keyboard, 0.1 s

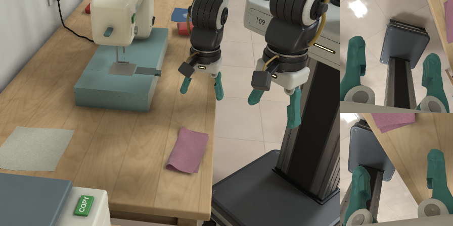R 90 493 781, 0 100 0, -96 0 29, 72. L 191 383 554, 0 100 0, -62 0 79, 72. Camera 609, 2 58 81, 100 -3 0

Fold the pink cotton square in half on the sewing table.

esc
